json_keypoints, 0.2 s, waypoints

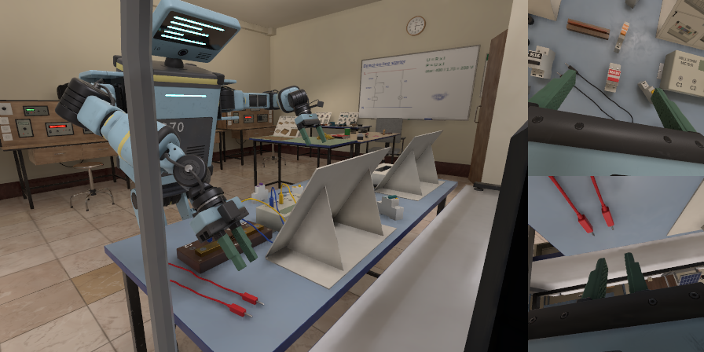R 718 -251 95, 63 12 -76, -14 99 4, 26. L 415 447 244, 50 0 -87, 0 -100 0, 110. Base. Camera 1098 -587 390, -68 70 -24, 72 69 -1
{"right": {"points": [641.4, -264.6, 186.6, 720.7, -273.4, 94.1, 714.4, -228.0, 95.7]}, "left": {"points": [354.8, 446.5, 348.3, 415.0, 381.8, 244.3, 414.6, 511.8, 244.4]}, "base": [0.0, 0.0, 0.000]}

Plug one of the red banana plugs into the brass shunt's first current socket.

{"right": {"points": [642.9, -264.8, 155.2, 722.8, -273.8, 63.2, 714.5, -228.7, 63.0]}, "left": {"points": [355.5, 447.3, 348.7, 414.7, 382.3, 244.3, 414.6, 512.3, 244.3]}, "base": [0.1, 0.4, 0.000]}
